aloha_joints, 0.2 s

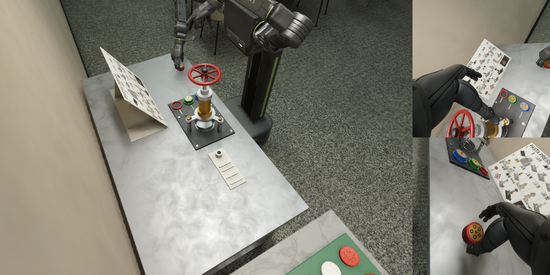R joints 99 67 -122 133 54 -37 35, 403 -167 36, 0 0 -100, 70 71 0, 64, tips 13 1 104, 20 77 105, 5 77 105, -9 34 55, -18 33 50. L joints 149 53 -105 114 113 -76 38, 413 152 408, 0 0 -100, -91 41 0, 81, tips 13 11 103, 20 -89 105, 5 -90 105, -8 -34 56, -18 -33 50. Torso joints 592. Base. Camera 827 997 916, -28 -53 -80, -89 46 0
[2.607, 0.925, -1.840, 1.987, 1.970, -1.328, 0.657, 1.00, 0.013, 0.011, 0.103, 0.020, -0.089, 0.105, 0.005, -0.090, 0.105, -0.008, -0.034, 0.056, -0.018, -0.033, 0.050, 1.724, 1.177, -2.129, 2.321, 0.949, -0.650, 0.608, 0.79, 0.013, 0.001, 0.104, 0.020, 0.077, 0.105, 0.005, 0.077, 0.105, -0.009, 0.034, 0.055, -0.018, 0.033, 0.050, 0.592, 0.000, 0.000, 0.000]

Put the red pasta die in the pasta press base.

[2.607, 0.925, -1.840, 1.988, 1.970, -1.328, 0.657, 1.00, 0.013, 0.011, 0.103, 0.020, -0.089, 0.104, 0.005, -0.089, 0.105, -0.008, -0.034, 0.055, -0.018, -0.033, 0.050, 1.679, 1.169, -2.131, 2.305, 0.891, -0.631, 0.633, 0.79, 0.013, 0.001, 0.104, 0.020, 0.077, 0.105, 0.005, 0.077, 0.105, -0.009, 0.034, 0.055, -0.017, 0.033, 0.050, 0.592, 0.000, 0.000, 0.000]
